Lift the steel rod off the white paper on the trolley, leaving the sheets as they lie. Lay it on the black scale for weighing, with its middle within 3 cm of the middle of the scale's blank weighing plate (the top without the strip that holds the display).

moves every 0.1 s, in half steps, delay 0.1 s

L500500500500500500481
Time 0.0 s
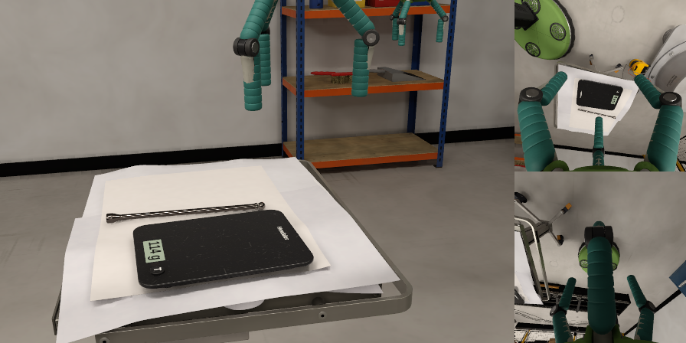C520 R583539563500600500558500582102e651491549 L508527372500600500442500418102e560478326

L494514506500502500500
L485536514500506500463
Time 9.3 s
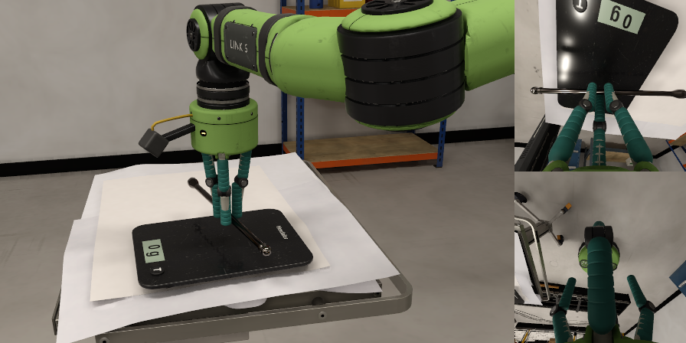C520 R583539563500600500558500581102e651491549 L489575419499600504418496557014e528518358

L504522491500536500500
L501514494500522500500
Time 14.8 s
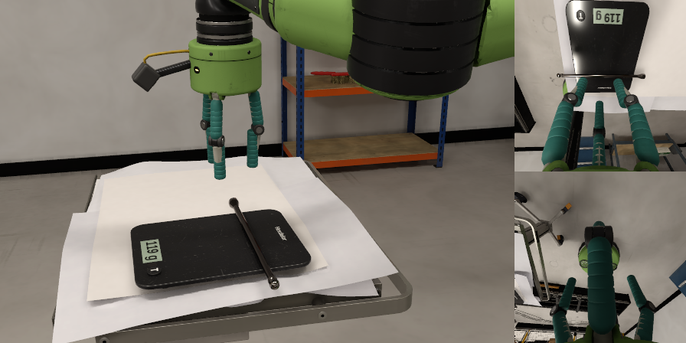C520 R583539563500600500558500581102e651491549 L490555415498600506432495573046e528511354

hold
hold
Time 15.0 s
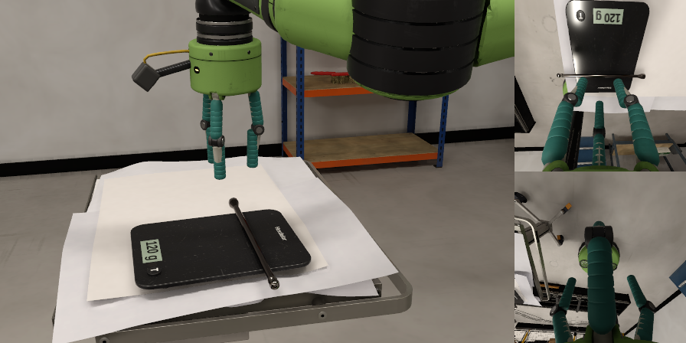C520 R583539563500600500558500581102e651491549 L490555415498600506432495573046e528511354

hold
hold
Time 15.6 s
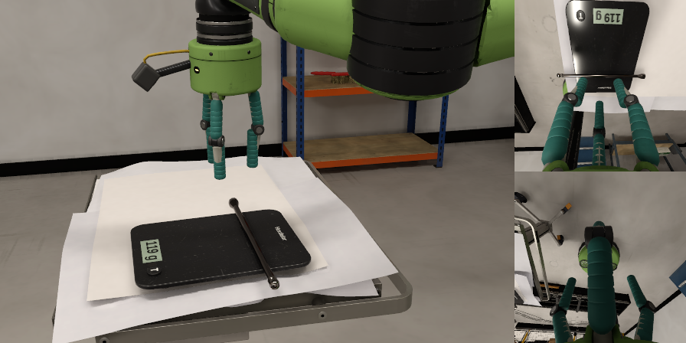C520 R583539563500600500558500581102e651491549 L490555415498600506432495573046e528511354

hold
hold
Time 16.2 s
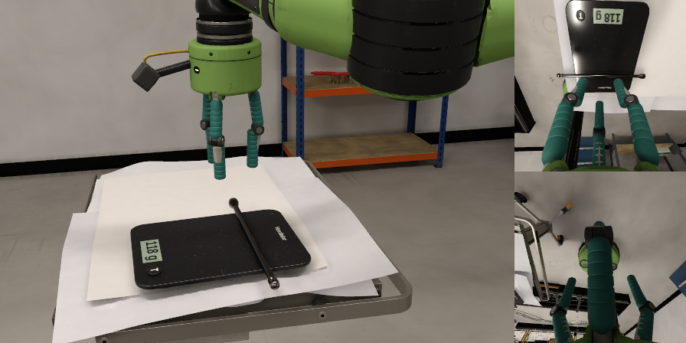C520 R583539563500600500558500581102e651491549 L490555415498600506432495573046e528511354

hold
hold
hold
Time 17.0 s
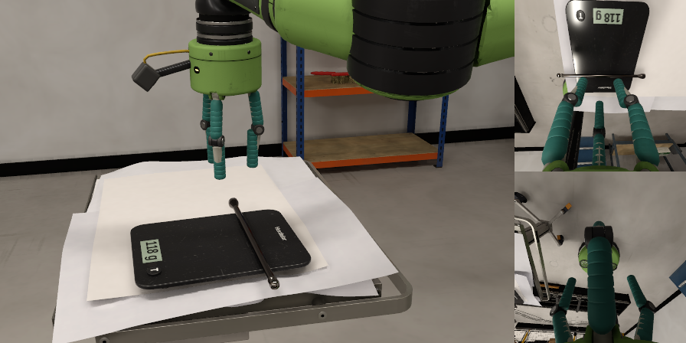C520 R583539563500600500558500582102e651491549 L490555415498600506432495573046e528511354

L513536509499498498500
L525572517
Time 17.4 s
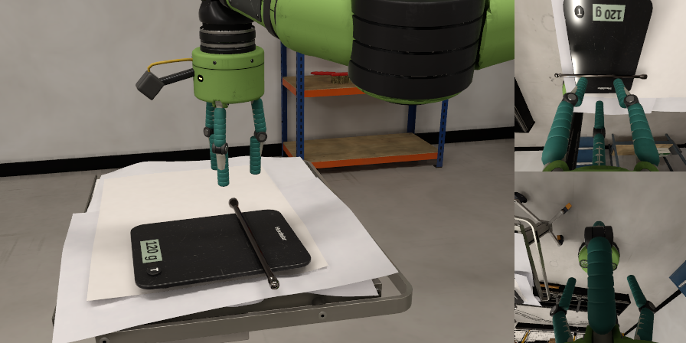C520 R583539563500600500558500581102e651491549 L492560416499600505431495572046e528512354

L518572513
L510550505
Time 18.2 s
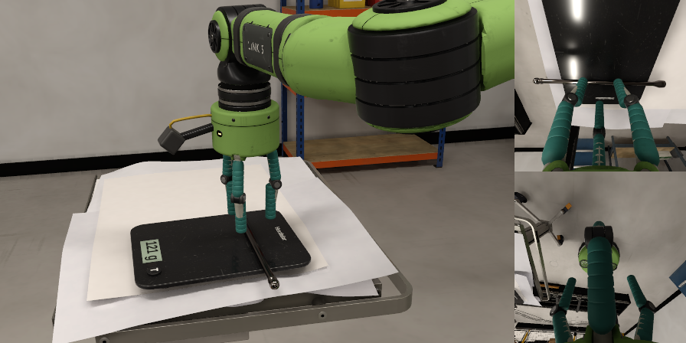C520 R583539563500600500558500582102e651491549 L496574419500600505431496572046e529517355

hold
hold
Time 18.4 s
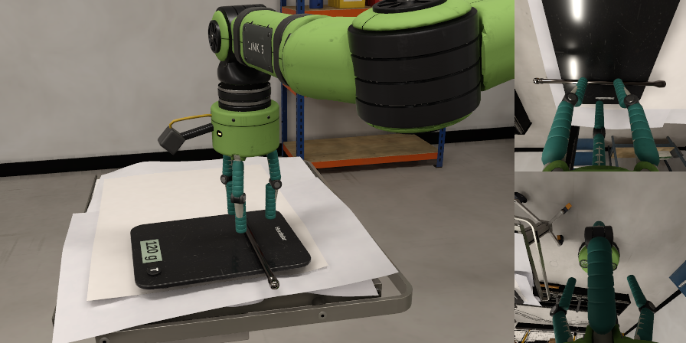C520 R583539563500600500558500581102e651491549 L496574419500600505431496572046e529517354

hold
hold
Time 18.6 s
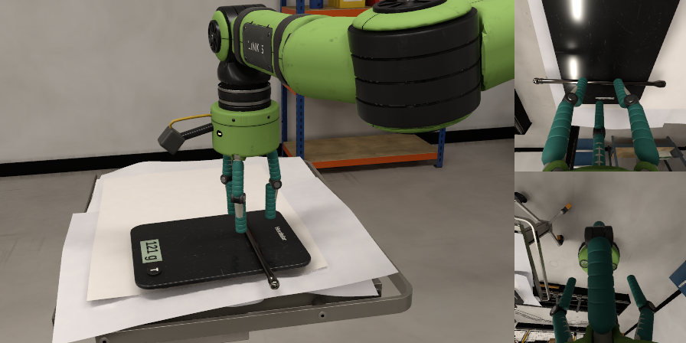C520 R583539563500600500558500581102e651491549 L496574419500600505431496572046e529517354

hold
hold
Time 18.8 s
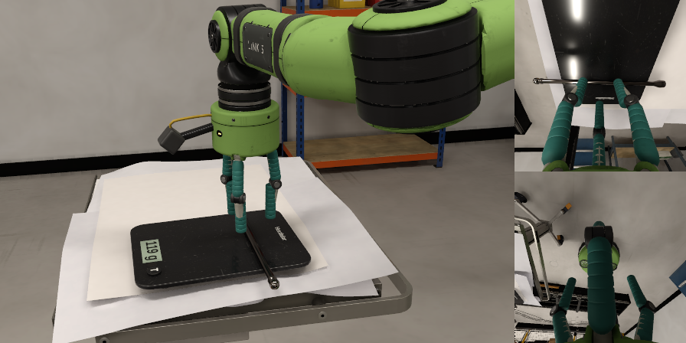C520 R583539563500600500558500581102e651491549 L496574419500600505431496572046e529517354

hold
hold
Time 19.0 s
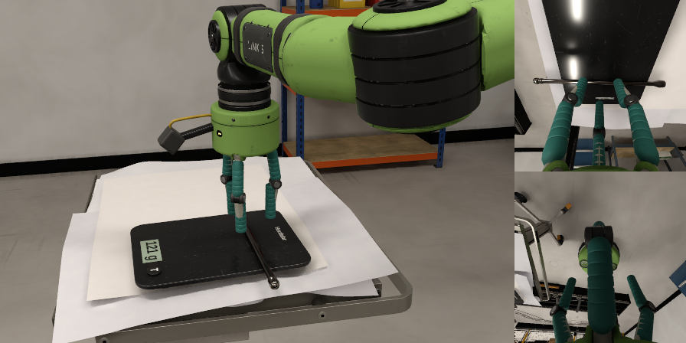C520 R583539563500600500558500581102e651491549 L496574419500600505431496572046e529517354

hold
hold
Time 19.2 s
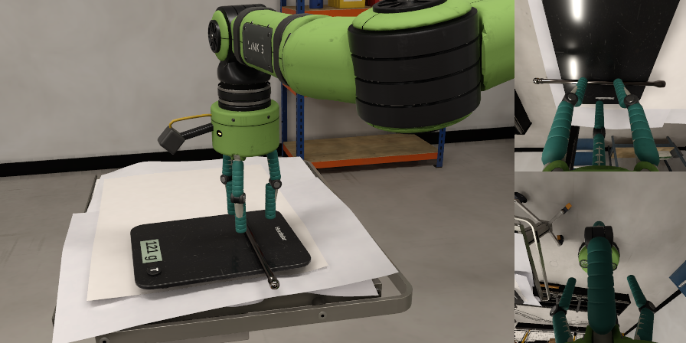C520 R583539563500600500558500581102e651491549 L496574419500600505431496572046e529517354

hold
L499514503497500499487
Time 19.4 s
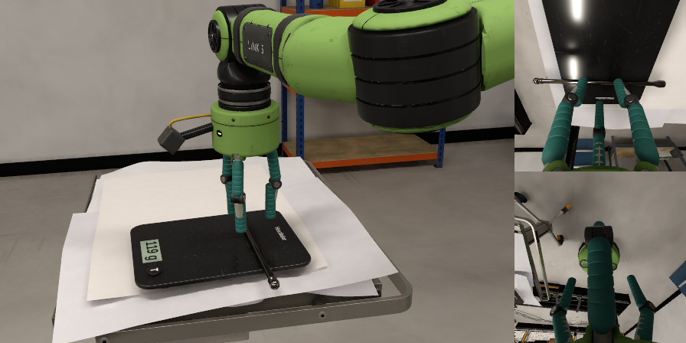C520 R583539563500600500558500581102e651491549 L496574419500600505431496572046e529517354

L498526504494500499475
L499534506493502500500
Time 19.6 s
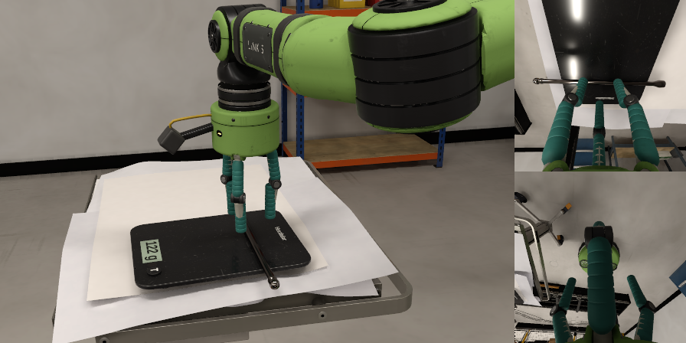C520 R583539563500600500558500581102e651491549 L496575419500600505431496572041e529517355

L498532504
L499524503
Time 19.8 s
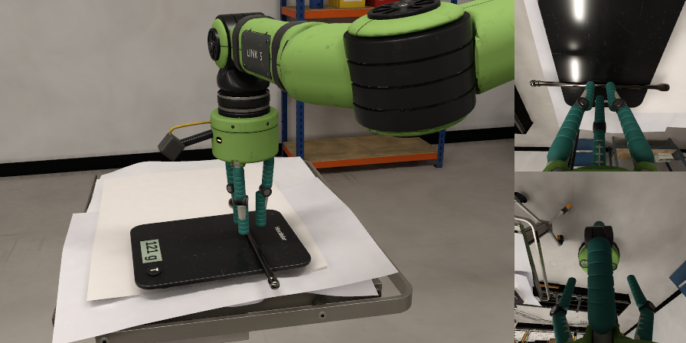C520 R583539563500600500558500581102e651491549 L495578419500600502431498572021e529519356

L500518500
L500510500
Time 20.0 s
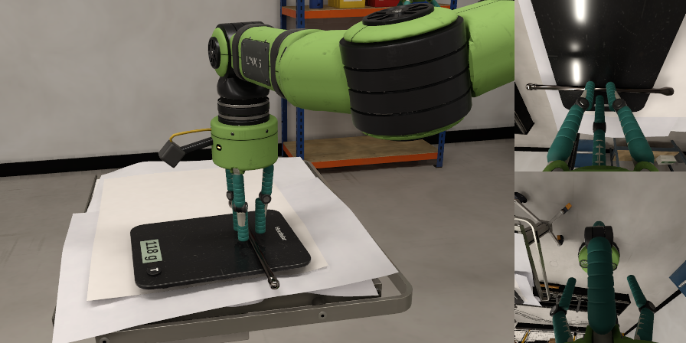C520 R583539563500600500558500582102e651491549 L495580420500600501431499573021e528519357

L500508500
hold
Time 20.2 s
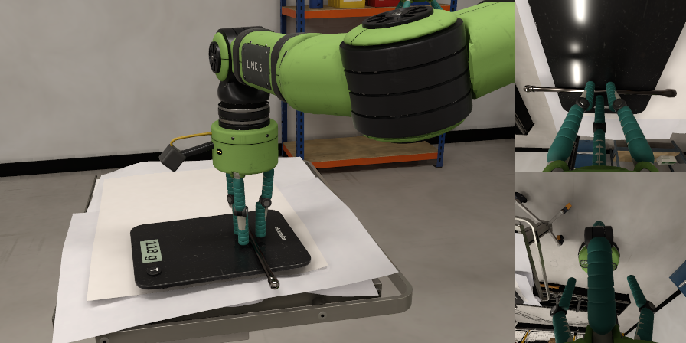C520 R583539563500600500558500581102e651491549 L495581420500600501431499573021e528520357

hold
hold
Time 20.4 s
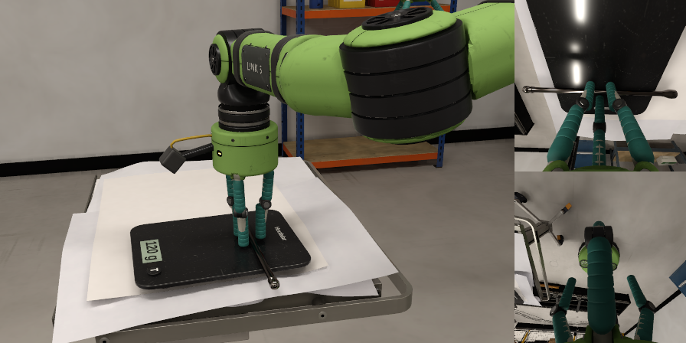C520 R583539563500600500558500582102e651491549 L495582420500600501431499573021e528520357

L500498500500500500492
hold
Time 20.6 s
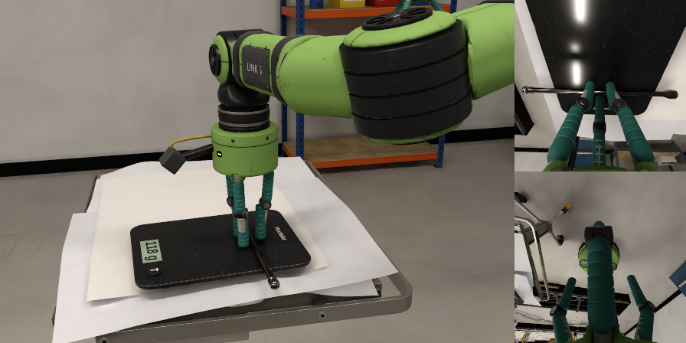C520 R583539563500600500558500581102e651491549 L495582420500600501431499573021e528520357

hold
hold
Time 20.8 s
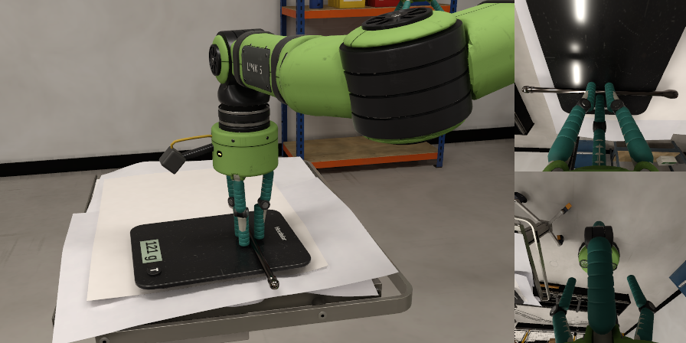C520 R583539563500600500558500581102e651491549 L495582420500600501431499573016e528520357

L500500500500500500492
L500500500500500500492
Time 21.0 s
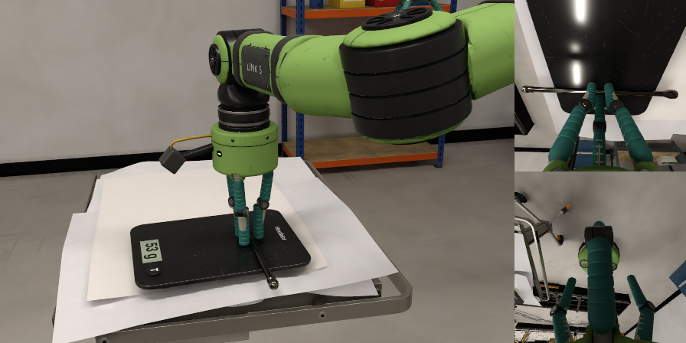C520 R583539563500600500558500581102e651491549 L495582420500600501431499573015e528520357

L500500500500500500493
hold
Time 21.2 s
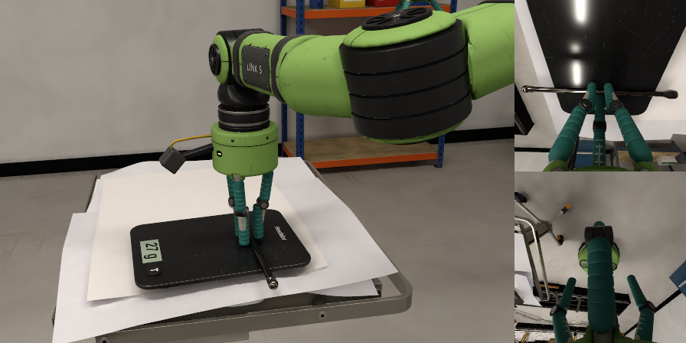C520 R583539563500600500558500581102e651491549 L495582420500600501431499573014e528520357

hold
hold
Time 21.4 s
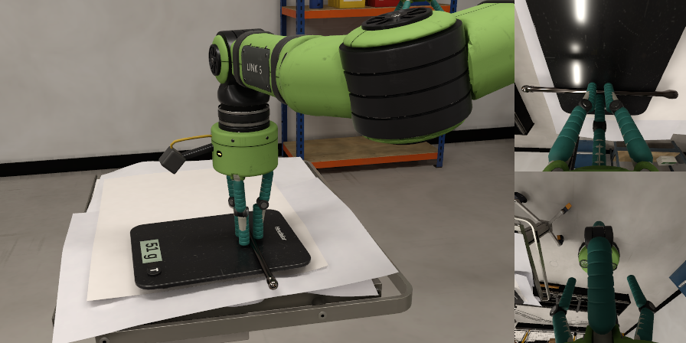C520 R583539563500600500558500581102e651491549 L495582420500600501431499573014e528520357

hold
hold
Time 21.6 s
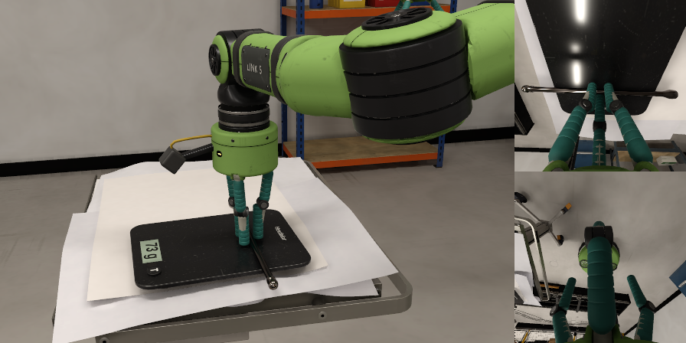C520 R583539563500600500558500582102e651491549 L495582420500600501431499573014e528520357

hold
hold
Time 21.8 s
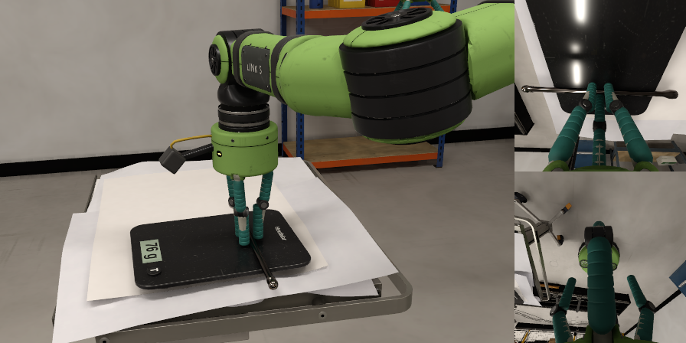C520 R583539563500600500558500581102e651491549 L495582420500600501431499573014e528520357

L494488499
L487478499
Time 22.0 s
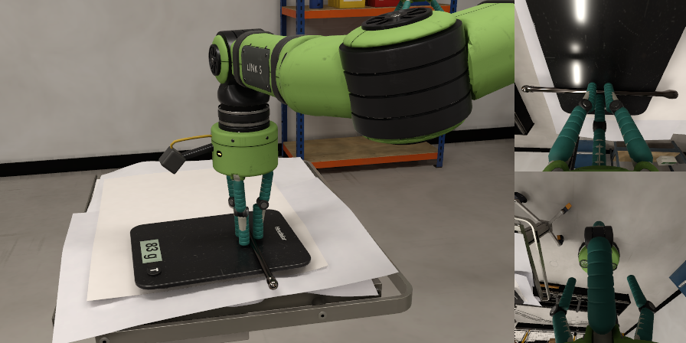C520 R583539563500600500558500581102e651491549 L495582420500600501431499573014e528520357

L474476500
L465484501
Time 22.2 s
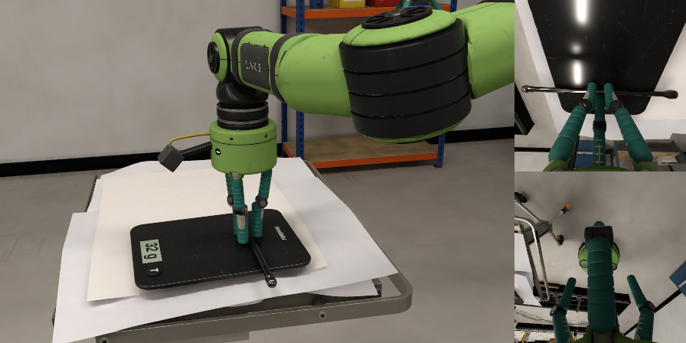C520 R583539563500600500558500582102e651491549 L495580420500600501431499573014e528520357

L463496502
L471506502
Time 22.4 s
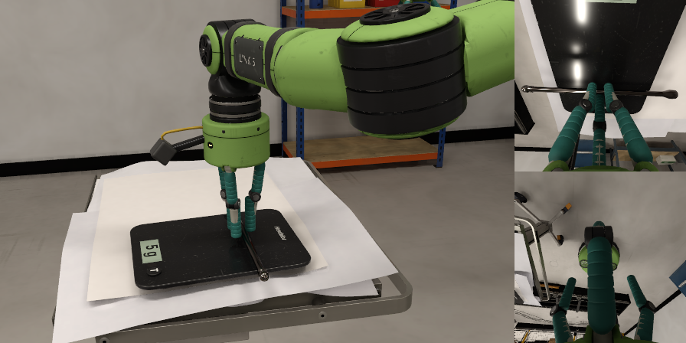C520 R583539563500600500558500581102e651491549 L492579420500600501431499572014e528519359

L482508502
hold
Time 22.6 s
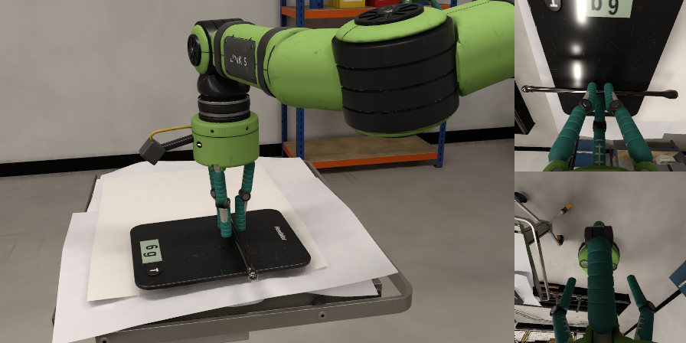C520 R583539563500600500558500582102e651491549 L489579420500600501431499573014e527520360

hold
hold
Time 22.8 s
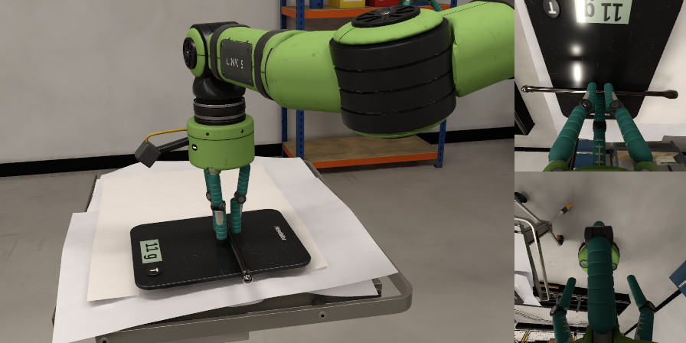C520 R583539563500600500558500582102e651491549 L488579420500600501431499573014e527520361

L500504500
L500510500
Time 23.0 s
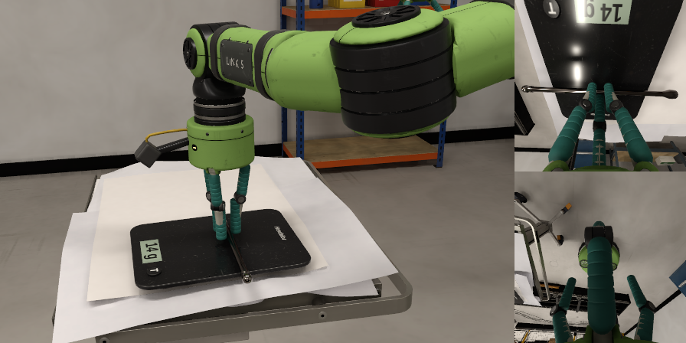C520 R583539563500600500558500581102e651491549 L488579420500600501431499573014e527520361

L500512500
hold
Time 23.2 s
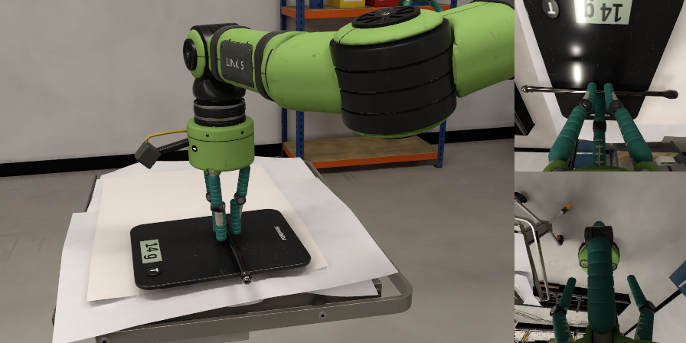C520 R583539563500600500558500581102e651491549 L488580420500600501431499573014e527520361

L500504500
L500502500
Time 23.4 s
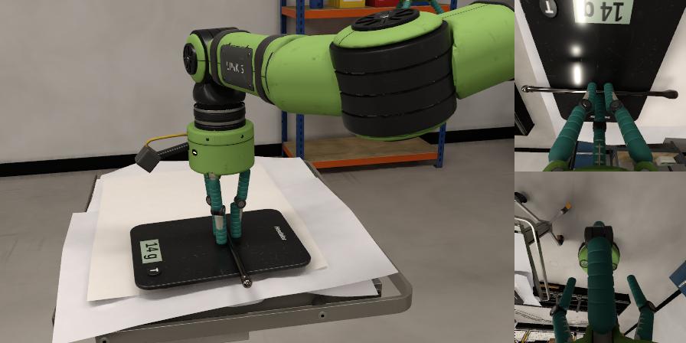C520 R583539563500600500558500581102e651491549 L488581420500600501431499573014e527520361

hold
hold
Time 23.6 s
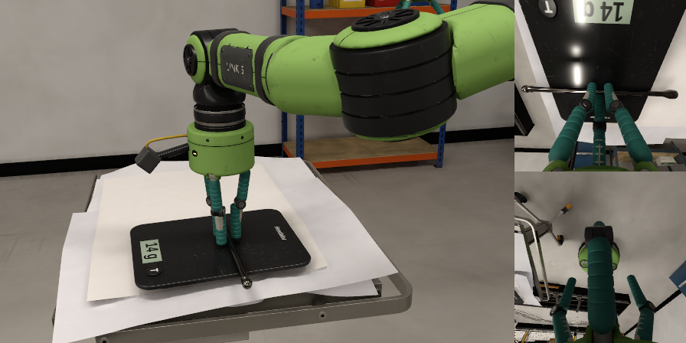C520 R583539563500600500558500581102e651491549 L488581420500600501431499573014e527521361

hold
hold
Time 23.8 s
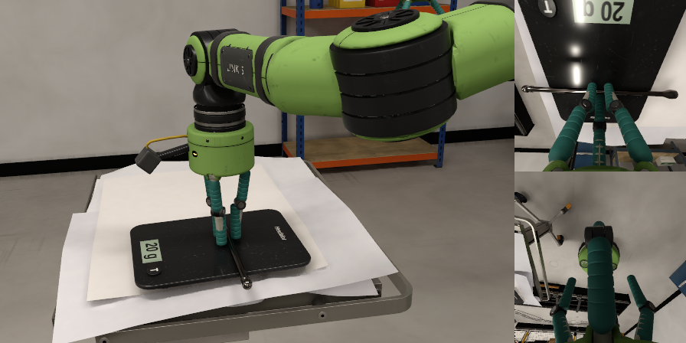C520 R583539563500600500558500581102e651491549 L488581420500600501431499573014e527521361

L500500500500500500515
L500500500500500500503
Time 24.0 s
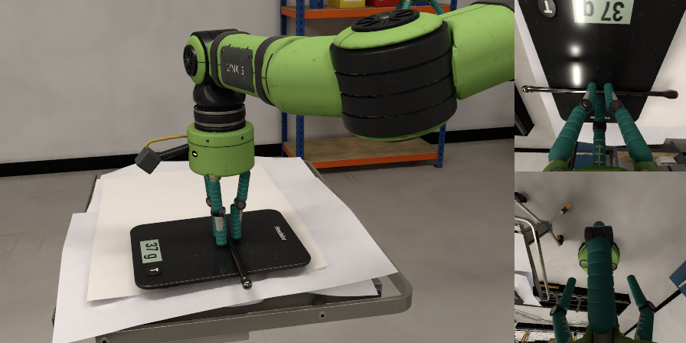C520 R583539563500600500558500581102e651491549 L488581420500600501431499573014e527521361

L500500500500500500528
hold
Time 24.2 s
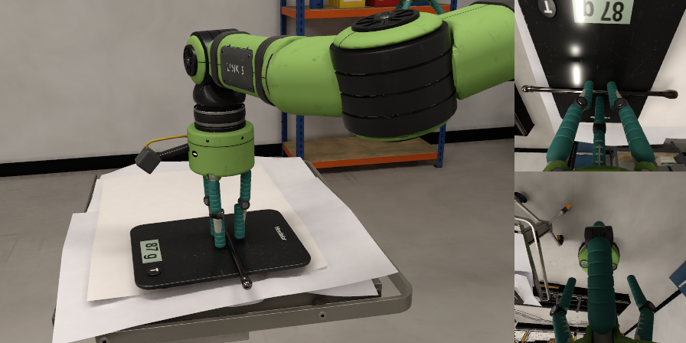C520 R583539563500600500558500581102e651491549 L488581420500600501431499573026e527521361

hold
hold
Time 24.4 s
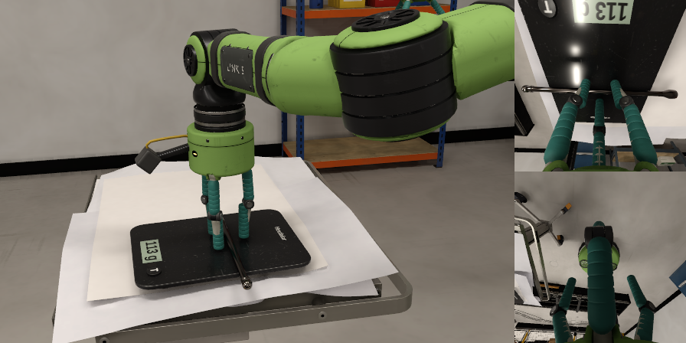C520 R583539563500600500558500582102e651491549 L488581420500600501431499573045e527521361

L502490499
L502472499
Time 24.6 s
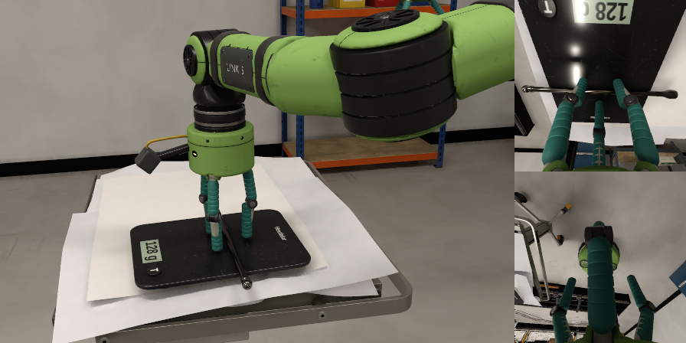C520 R583539563500600500558500582102e651491549 L488581420500600501431499573045e527521361

L500442500
L500410500e493464497
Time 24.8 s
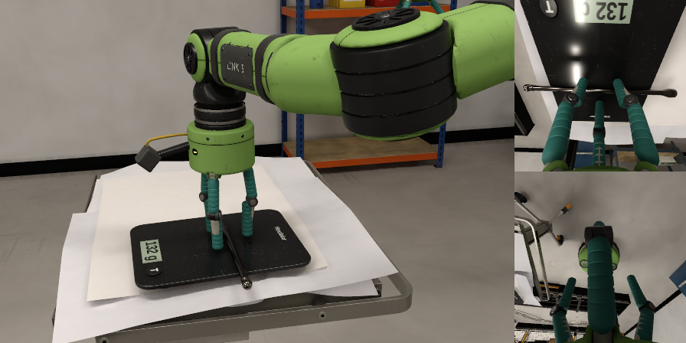C520 R583539563500600500558500581102e651491549 L488580420500600501431499573045e527520361

L499392498e493458497
L501390497e493458500
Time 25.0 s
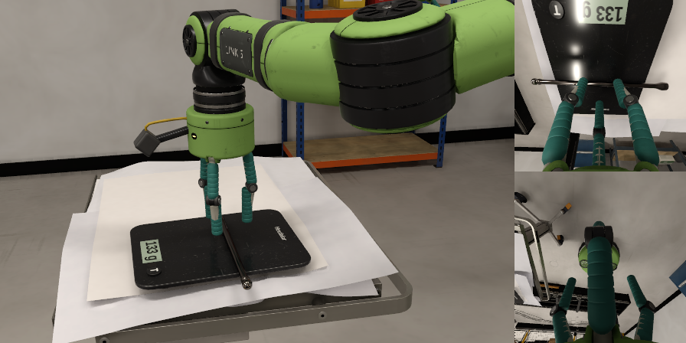C520 R583539563500600500558500581102e651491549 L488574420500600502431499573045e527518360

L501406497
L502428499
